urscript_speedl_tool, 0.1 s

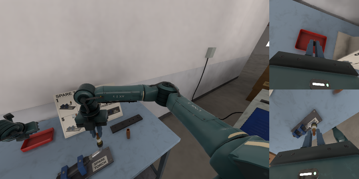R -169 367 265, -1 100 -1, 100 1 10, 16. L -604 470 353, -37 77 52, 80 -1 59, 8. Base. Camera 572, 0 46 89, 100 0 0

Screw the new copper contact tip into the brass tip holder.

speedl(in_tool([0.000, -0.001, 0.004, -0.06, -0.03, -1.64]), a=5) # right
rq_move(255) # right
speedl(in_tool([0.000, 0.000, 0.000, 0.00, 0.00, 0.00]), a=5) # left
rq_move(242) # left
set_base([0.000, 0.000, 0.00])
